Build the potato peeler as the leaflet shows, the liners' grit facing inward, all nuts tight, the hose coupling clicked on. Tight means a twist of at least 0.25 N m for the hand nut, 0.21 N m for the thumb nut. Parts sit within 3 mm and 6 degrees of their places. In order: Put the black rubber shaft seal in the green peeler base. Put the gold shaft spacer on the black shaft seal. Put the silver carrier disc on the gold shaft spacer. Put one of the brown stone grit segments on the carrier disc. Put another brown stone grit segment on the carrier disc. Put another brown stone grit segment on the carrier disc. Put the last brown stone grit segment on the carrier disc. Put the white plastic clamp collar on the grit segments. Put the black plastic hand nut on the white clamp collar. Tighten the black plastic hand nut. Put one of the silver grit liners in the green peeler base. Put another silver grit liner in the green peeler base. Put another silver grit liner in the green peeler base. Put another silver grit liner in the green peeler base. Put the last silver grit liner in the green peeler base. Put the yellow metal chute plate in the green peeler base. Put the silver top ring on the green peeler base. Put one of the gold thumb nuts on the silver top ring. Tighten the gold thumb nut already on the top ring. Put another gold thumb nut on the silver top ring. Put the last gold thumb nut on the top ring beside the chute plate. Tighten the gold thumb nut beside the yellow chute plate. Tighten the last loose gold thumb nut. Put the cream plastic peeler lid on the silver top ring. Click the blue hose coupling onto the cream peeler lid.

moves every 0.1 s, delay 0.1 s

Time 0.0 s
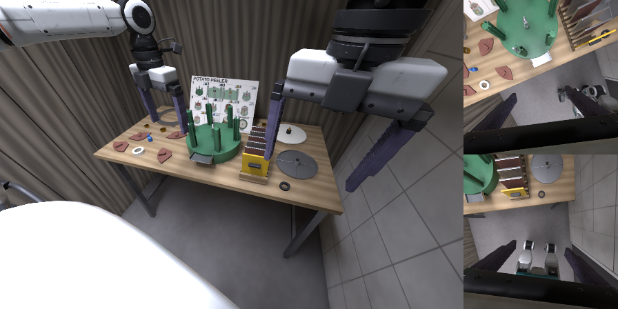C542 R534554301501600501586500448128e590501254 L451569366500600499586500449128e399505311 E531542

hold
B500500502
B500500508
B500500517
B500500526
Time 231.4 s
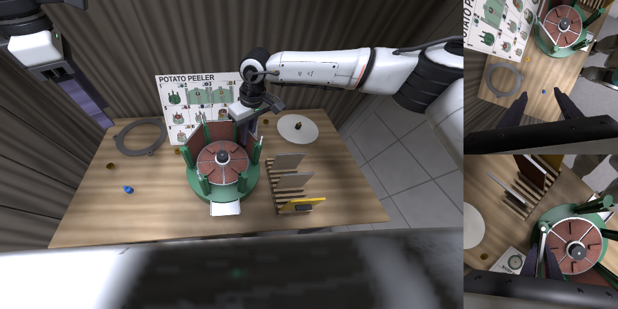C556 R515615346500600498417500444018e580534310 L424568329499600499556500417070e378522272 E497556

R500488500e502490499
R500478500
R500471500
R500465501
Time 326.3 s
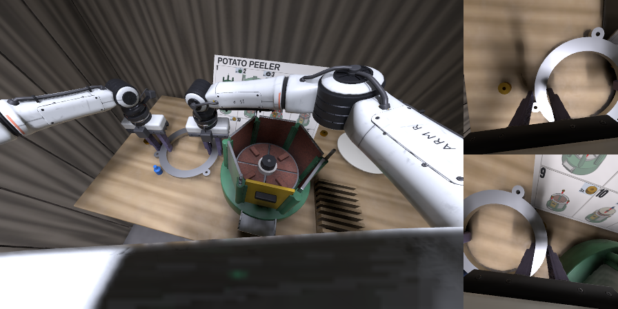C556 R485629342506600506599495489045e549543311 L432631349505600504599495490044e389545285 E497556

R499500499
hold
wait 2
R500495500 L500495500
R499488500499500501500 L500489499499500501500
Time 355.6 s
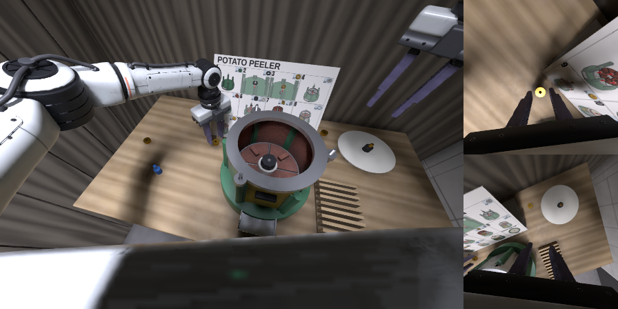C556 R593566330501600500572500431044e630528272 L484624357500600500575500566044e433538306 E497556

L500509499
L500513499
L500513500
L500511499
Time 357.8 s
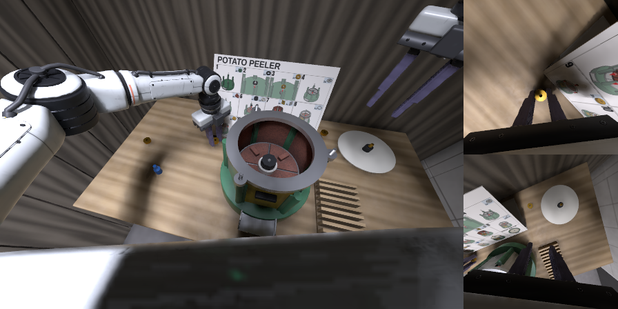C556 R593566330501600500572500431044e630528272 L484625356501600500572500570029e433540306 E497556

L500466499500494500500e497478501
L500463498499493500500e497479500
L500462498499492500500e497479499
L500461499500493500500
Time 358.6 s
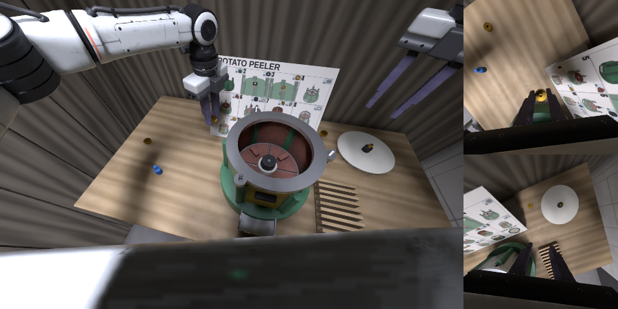C556 R593567330501600500572500431044e630528272 L484594356501600500557499582029e430523304 E497556

L500460499499492500500e504478497
L500460499500493501500
L500462499500493501500
L503465500500492500500
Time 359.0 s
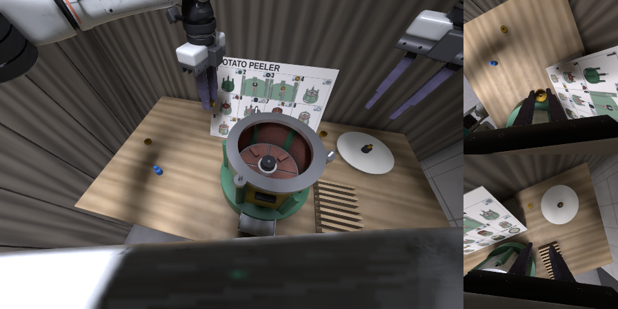C556 R593568330501600500572500431044e630529272 L484577355500600500546500589029e432515303 E497556

L508470498500491500500
L513476495500490500500
L517485494500488500500
L521492493500488500500
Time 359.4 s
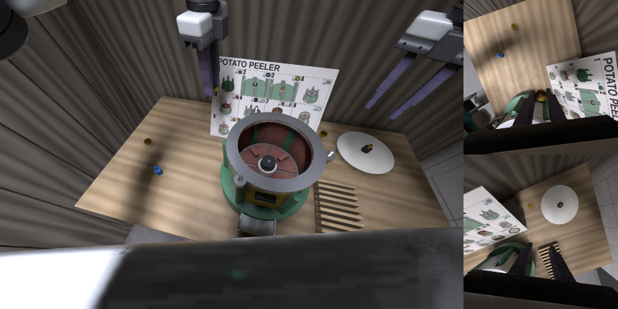C556 R593568330501600500572500431044e630529272 L489567354501600500532500595029e437510302 E497556

L525497492500487500500
L528500491500487500500e520496498
L528501491500486500500e520496497
L528501491501486500500e519498498
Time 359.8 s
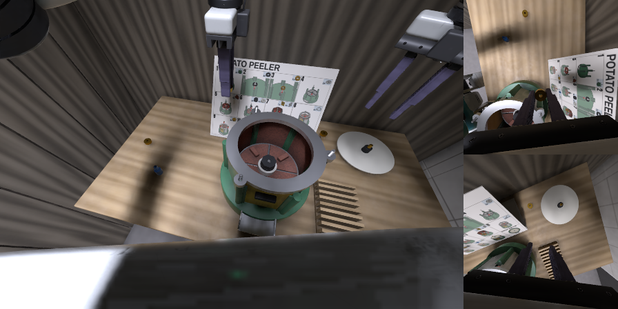C556 R593567330501600500572500431044e630529272 L501566350500600500512500599029e446508301 E497556

L528500490501486499500e520499498
L527499490500487499500e521499497
L524499491500488500500e520499497
L521500492500489500500e517499497
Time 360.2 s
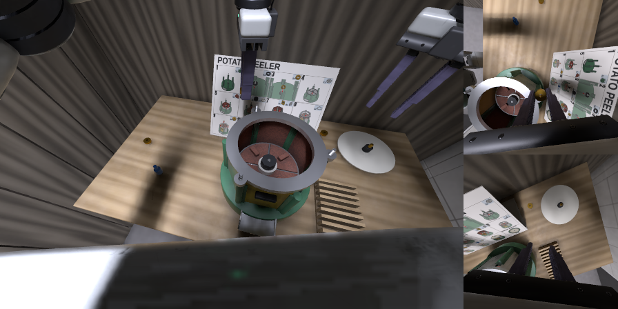C556 R593567330501600501572500431044e630528272 L512565345500600500492500600029e455507300 E497556

L517501494500491499500
L513503496500493499500
L509509498500496500500
L504514499
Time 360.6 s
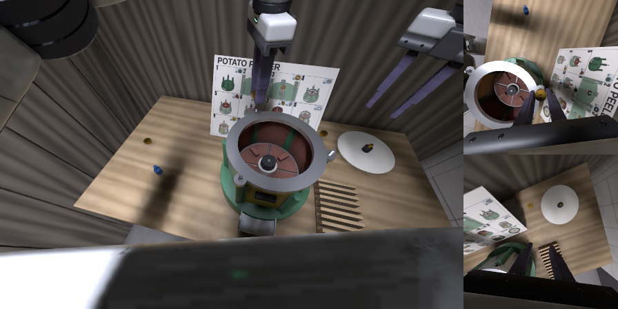C556 R593567330501600500572500431044e630528272 L519567343501600500481500598029e459508299 E497556

L501513500
L500509500
hold
hold
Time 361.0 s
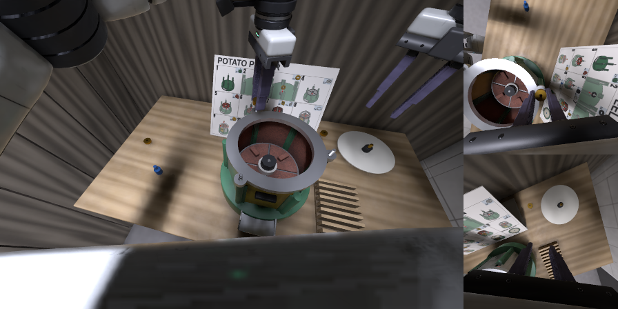C556 R593567330501600500572500431044e630528272 L519571343501600500481500598029e459510300 E497556

L499500500500499500500
hold
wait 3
L500500501
hold
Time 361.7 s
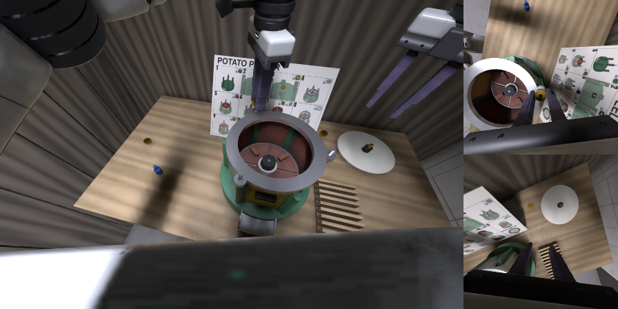C556 R593567330501600500572500431044e630528272 L519571343501600500480500598029e459510300 E497556

L500502500
L500503500
L500503500
L500502500
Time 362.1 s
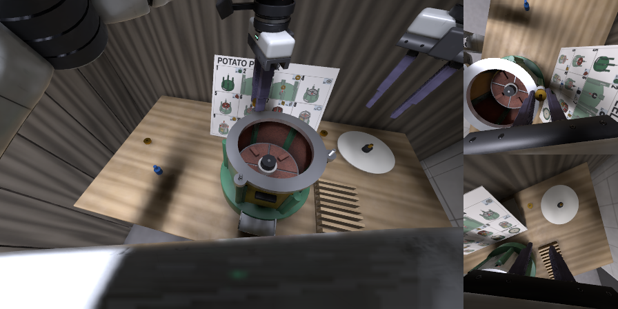C556 R593567330501600500572500431044e630528272 L519572343501600500480500598029e458511300 E497556

L499502500
hold
hold
L500500500
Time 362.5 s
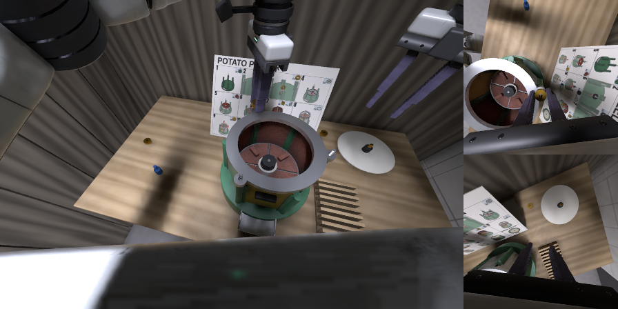C556 R593567330501600500572500431044e630528272 L519573343501600500480500598029e458511301 E497556

hold
hold
hold
L500501500
hold
L500501500
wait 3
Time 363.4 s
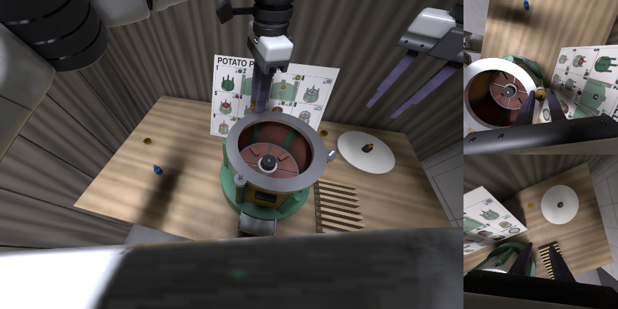C556 R593567330501600500572500431044e630528272 L519574343501600500480500598029e458511301 E497556

L500500500
L500501500
L501502500
L501503500
hold
L500502500
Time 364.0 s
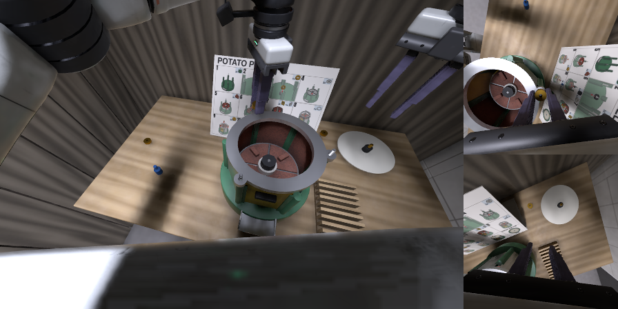C556 R593567330501600500572500431044e630528272 L519575343501600500480500598029e458512301 E497556

L500501500
hold
hold
hold
L500500500
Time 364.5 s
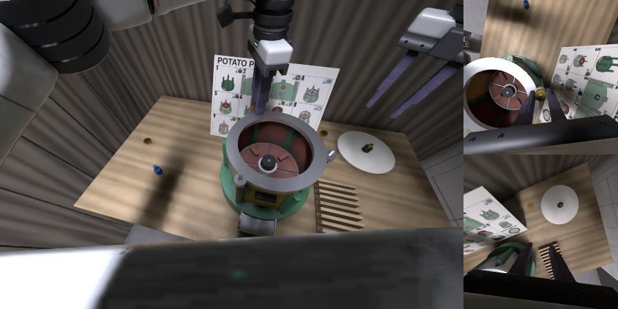C556 R593567330501600500572500431044e630528272 L519575343501600500480500598029e458512301 E497556

L500501500
L500502500
L500502500
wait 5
L500502500500508500500
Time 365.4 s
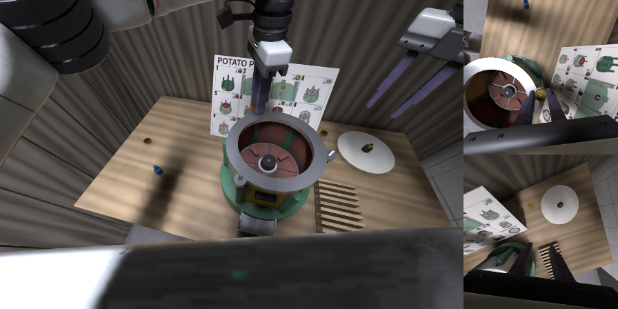C556 R593567330501600500572500431044e630528272 L519575343501600500480500598029e458512301 E497556

L500502500500518500500
L500502500500528500500e500501501
L500502500500537500500e500501501
L500502500500545500500e499503501
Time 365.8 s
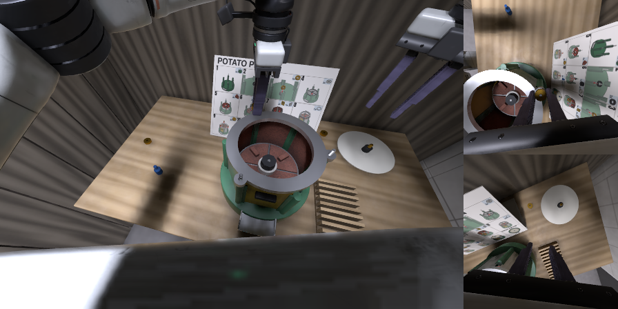C556 R593567330501600500572500431044e630528272 L519576343501600500519500598029e458513301 E497556

L500502500500551500500e499505502
L500502500500554500500e499505502
L500502500500554500500e498504502
L500502500500554500500e498504502
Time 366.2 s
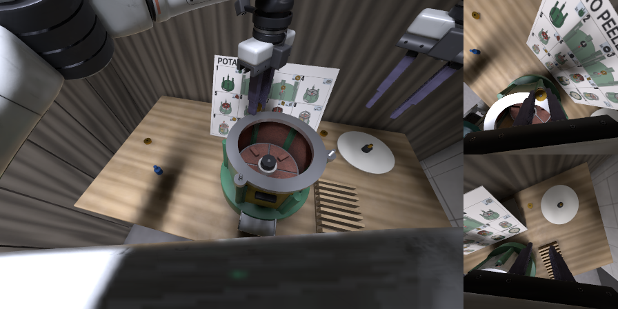C556 R593567330501600500572500431044e630529272 L519576344500600500588500547029e457515302 E497556

L500501500500554500500e499504501
L500501500500554500500e500505501
L500501500500554500500e500504501
L500501500500554500500e500504501
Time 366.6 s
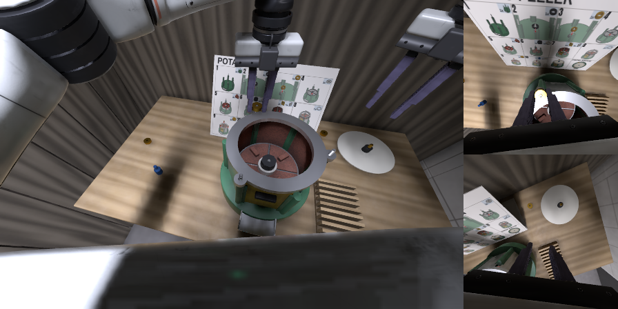C556 R593567330501600500572500431044e630528272 L519575344500600499598500478029e457516302 E497556

L500501500500554500500e500504501
L500501501500554500500e500504501
L500501501500554500500e501503501
L501501501500553500500e501503501
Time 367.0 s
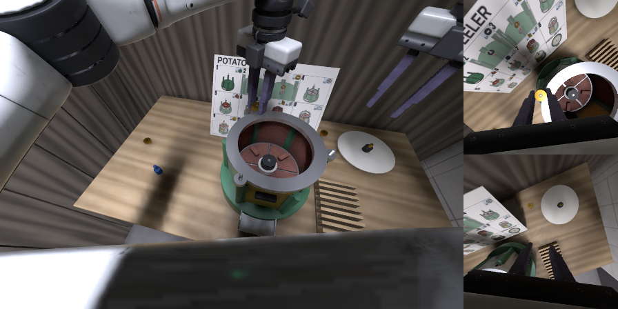C556 R593566330501600501572500431044e630528272 L520575345499600499551500414029e457517303 E497556

L501501501500553500500e501503501
L501502501500554500500e501503501
L501502501500554500500e501503501
L501502501500553500500e500503500
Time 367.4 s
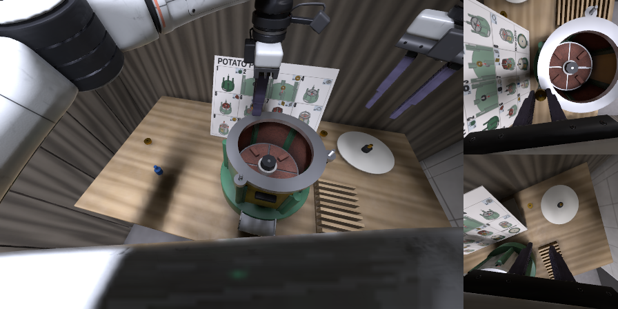C556 R593567330501600500572500431044e630529272 L520576344499600500473500404029e457519303 E497556

L501502501500553500500e500503500
L501502501500554500500e500504500
L501502500500554500500e500503501
L501501500500553500500e500503500
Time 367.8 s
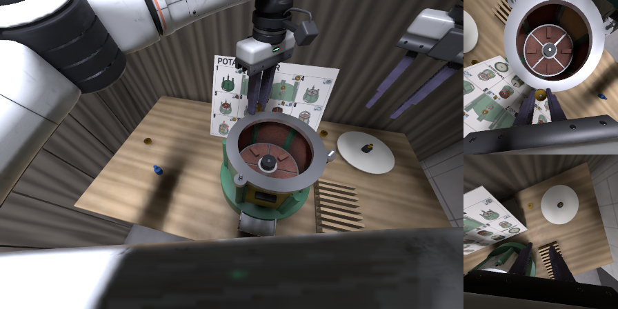C556 R593567330501600500572500431044e630529272 L520576343499600501411499454029e457520303 E497556

L501502500499553500500e500503500
L501502500499553500500e501503500
L501502501500553500500e500502500
L501501501500548500500e500502499
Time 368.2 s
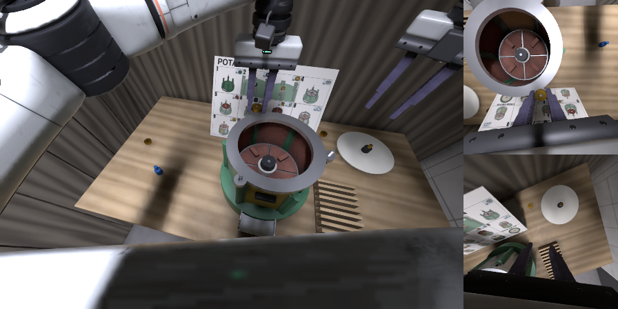C556 R593567330501600500572500431044e630529272 L520576343499600501405499532029e458521303 E497556

L501501501500541499500e499502500
L500501500500532499500e499502502
L500501500500522500500e499501501
L500501500500511500500
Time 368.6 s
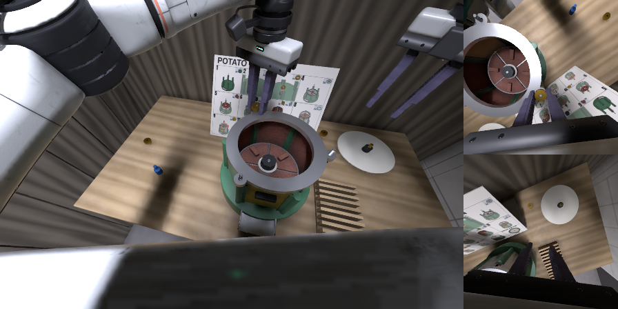C556 R593567330501600500572500431044e630529272 L519576343500600501432500573029e457521303 E497556

hold
hold
L500501500500500500514
L500501500500500500509
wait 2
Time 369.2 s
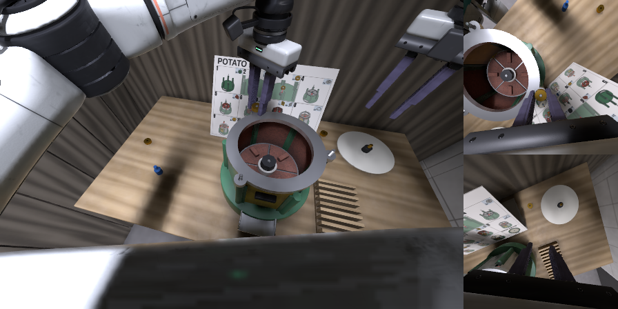C556 R593567330501600500572500431044e630529272 L519576343500600501434500575032e457521303 E497556

hold
hold
hold
hold
L500500501500492500500
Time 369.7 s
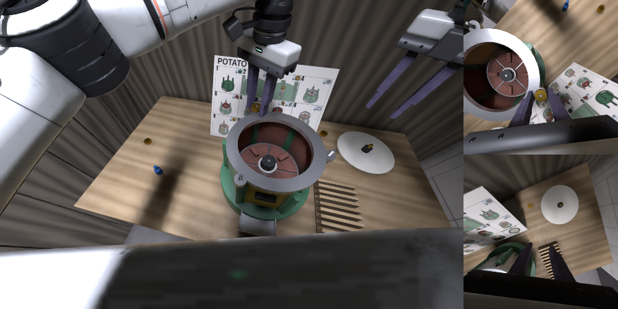C556 R593567330501600500572500431044e630529272 L519576343500600501434500575038e457521303 E497556

L500500501500482500500
L500500500500472500500
L500500499500464500500
L500501499500455500500e499497499
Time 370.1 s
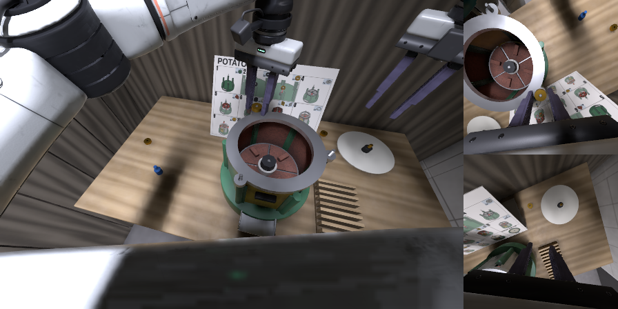C556 R593567330501600500572500431044e630529272 L519576343500600501410500544038e457521303 E497556

L500501500500449500500e500496499
L500499500500447500500e500497500
L500499500500447500500e500498500
L500500500500447500500e500498500
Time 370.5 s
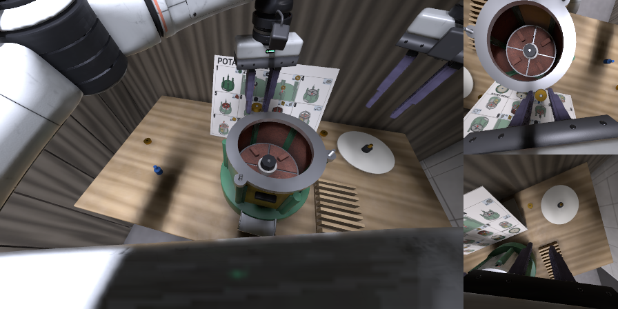C556 R593567330501600500572500431044e630529272 L520576343500600501406500467038e457520303 E497556

L500500500500447500500e500498500
L500500500500447500500e500498499
L500500499500447500500e500498499
L500500500500446500500e500498500
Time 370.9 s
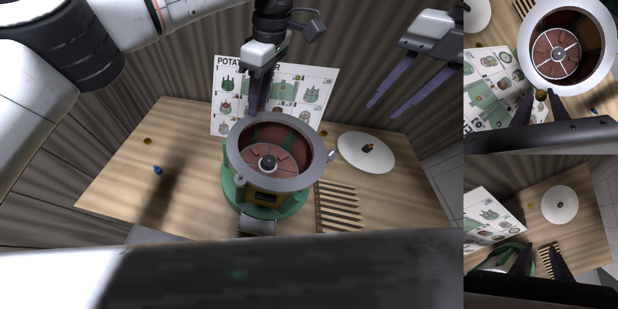C556 R593567330501600500572500431044e630528272 L520576344499600500459500409038e457518303 E497556

L500500500500446500500e500497500
L500501500500447500500e501498500
L500500500500447500500e501498499
L500500500500447500500e501497499
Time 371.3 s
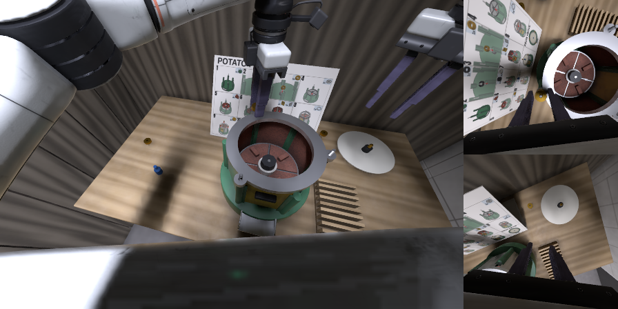C556 R593567330501600500572500431044e630528272 L520576344499600500538500407038e457518303 E497556

L500500500500447500500e500497500
L500500500500447500500e500497500
L500500500500446500500e500498499
L500500500500446500500e501497499
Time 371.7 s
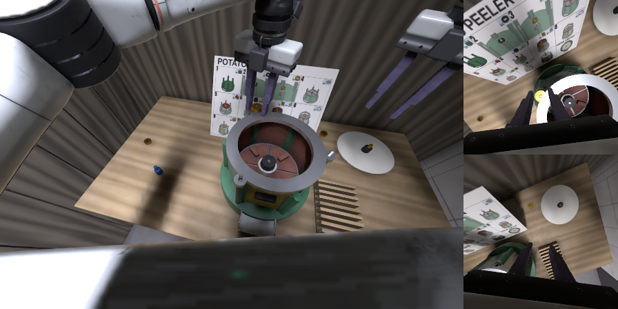C556 R593567330501600500572500431044e630529272 L519576345500600500593500464038e457517303 E497556

L500500500500447500500e500497499
L500500499500447499500e500497500
L500501499500447499500e500497500
L500500500500447500500e501497499
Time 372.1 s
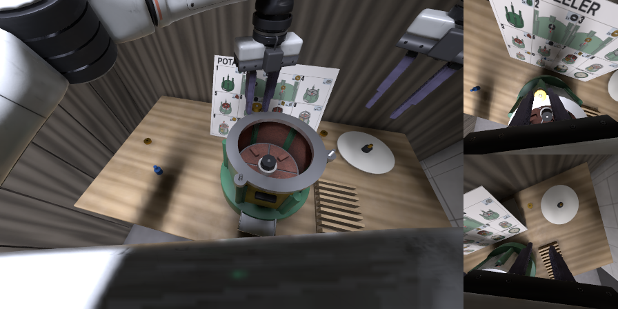C556 R593567330501600500572500431044e630528272 L519576344500600500591500542038e457515302 E497556

L501500500500447500500e502496499
L500500500500446500500e501496499
L499500500500447500500e500496499
L499500500500452500500e499496499
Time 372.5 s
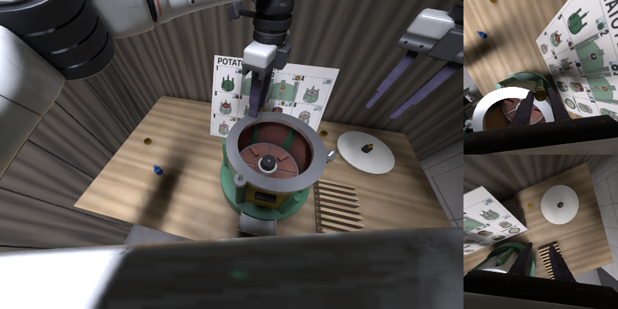C556 R593567330501600500572500431044e630528272 L519576343500600500532500595038e458514301 E497556

L500500500500459500500e499496499
L500499500500469499500e499497499
L500500500500479500500
L500500500500489500500
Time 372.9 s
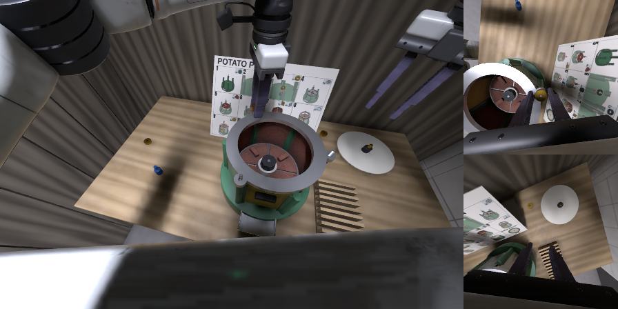C556 R593567330501600500572500431044e630528272 L519576343500600500483500599038e458512301 E497556

hold
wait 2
L500500500500500500462
hold
hold
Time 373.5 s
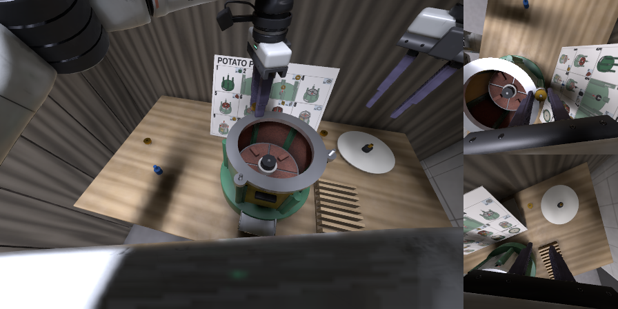C556 R593567330501600500572500431044e630528272 L519576343501600500480500598038e458512301 E497556

hold
hold
hold
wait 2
L500500500500508500500
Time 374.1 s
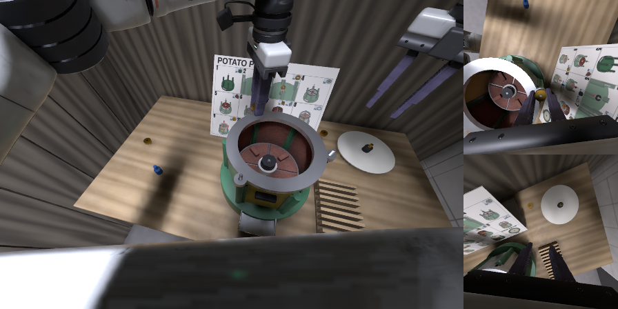C556 R593567330501600500572500431044e630528272 L519576343501600500480500598028e458512301 E497556

L500500500500517500500
L500500500500527500500
L500500500500537500500
L500500500500545500500e499502501
